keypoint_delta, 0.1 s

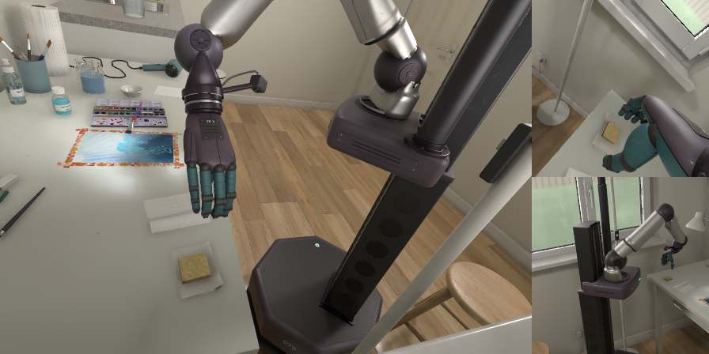R -29 318 384, 0 100 0, 40 0 -92, 73, tips 15 3 124, 21 90 125, 4 91 125, -12 91 122, -28 92 108. Camera 457, 11 57 82, 98 -19 0

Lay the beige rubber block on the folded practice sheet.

done
